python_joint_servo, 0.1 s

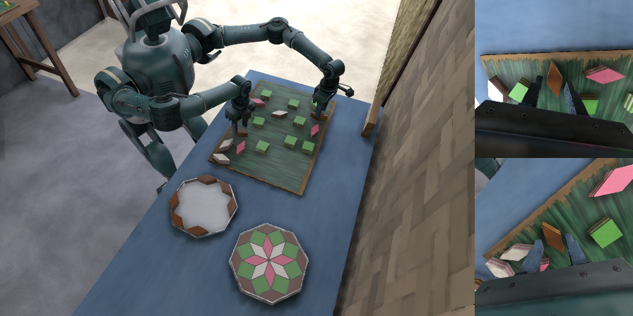R joints 109 4 -104 95 -72 76 -83, 381 59 51, 0 0 -100, 18 98 0, 41. L joints 102 39 -108 58 -77 86 16, 590 343 51, 0 0 -100, -2 -100 0, 41. Torso joints 254. Base. Camera 869 -564 902, -38 47 -80, 78 63 0
right.servo_j([1.903, 0.072, -1.821, 1.665, -1.251, 1.330, -1.450])
right.gripper.move(0.041)
left.servo_j([1.779, 0.686, -1.888, 1.015, -1.339, 1.504, 0.273])
left.gripper.move(0.041)
torso.move(0.254)
base.move(0.000, 0.000, 0.000)

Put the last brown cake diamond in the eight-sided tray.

right.servo_j([1.883, 0.068, -1.839, 1.667, -1.274, 1.309, -1.443])
left.servo_j([1.757, 0.689, -1.890, 1.020, -1.346, 1.480, 0.271])
